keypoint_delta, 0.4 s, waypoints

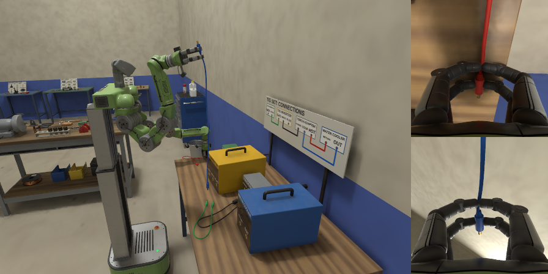R -16 -3 1131, 93 -21 -30, 30 -3 95, 0, tips 19 -8 131, 18 6 132, -18 12 129, -18 -14 130. L -18 873 1812, 0 100 1, -22 -1 98, 0, tips 17 10 132, 18 -5 131, -18 -13 129, -18 13 130. Base. Camera 877, -1 35 94, 100 2 0

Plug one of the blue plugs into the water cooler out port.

R500500500t499519484i500469471m500473478r500530478 L500500500t501479483i500528473m500527479r500472479 B500500500
